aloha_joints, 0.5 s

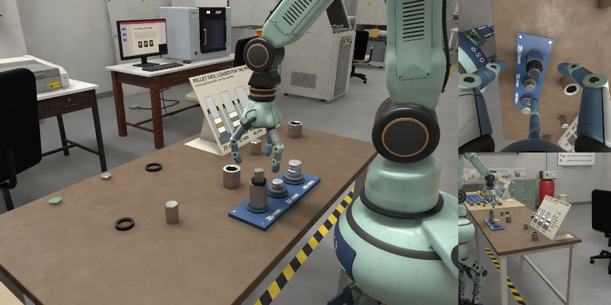R joints 22 -4 138 5 39 29, 261 -107 156, 0 1 -100, 57 -82 0, 91, tips 0 -59 147, 44 25 146, -44 25 146. Torso joints 282. Base. Camera 311 693 511, 3 -92 -39, -100 -3 0
[0.390, -0.073, 2.407, 0.090, 0.688, 0.512, 0.64, 0.000, -0.059, 0.147, 0.044, 0.025, 0.146, -0.044, 0.025, 0.146, 0.282, 0.000, 0.000, 0.000]

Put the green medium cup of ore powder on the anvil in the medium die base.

[0.395, -0.077, 2.412, 0.092, 0.687, 0.505, 0.41, 0.000, -0.041, 0.143, 0.030, 0.017, 0.135, -0.029, 0.017, 0.135, 0.282, -0.021, -0.010, 0.018]
